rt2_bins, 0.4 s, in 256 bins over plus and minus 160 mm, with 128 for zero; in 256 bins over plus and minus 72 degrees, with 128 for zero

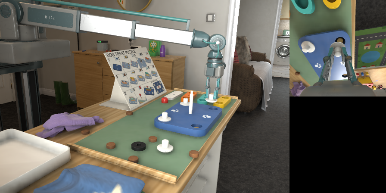R 915 254 100, 0 0 -100, 98 -17 0, 20. Camera 1121 -847 389, -42 87 -27, 90 44 1

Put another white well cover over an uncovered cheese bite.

0 131 129 125 128 128 128 221
